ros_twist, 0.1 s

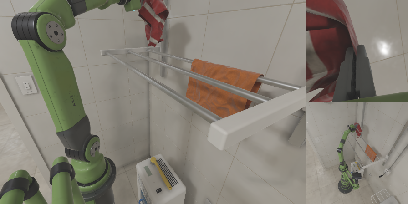R 374 250 1563, 93 31 21, -22 0 98, 2. Camera 43 -399 1416, 42 78 -46, 88 -47 0

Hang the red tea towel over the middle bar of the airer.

twist: {linear: {x: 0.000, y: 0.000, z: 0.000}, angular: {x: 0.00, y: 0.00, z: 0.00}}
gripper: {position: 0.000}
